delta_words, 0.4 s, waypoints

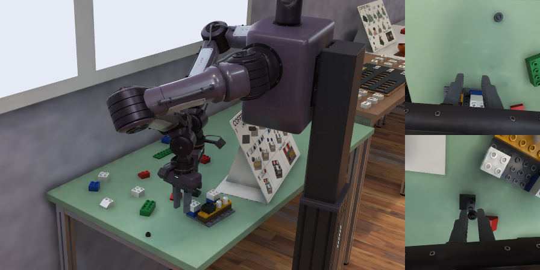R 2 855 1596, 0 100 0, -20 0 -98, 15. L -30 844 1405, 1 100 0, -75 0 66, 29. Base. Camera 917, 1 40 92, 100 -4 0

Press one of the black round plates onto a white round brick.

R right 52 up 22 near 78 ccw 13 close 15 L left 79 down 24 near 43 tipaway 0
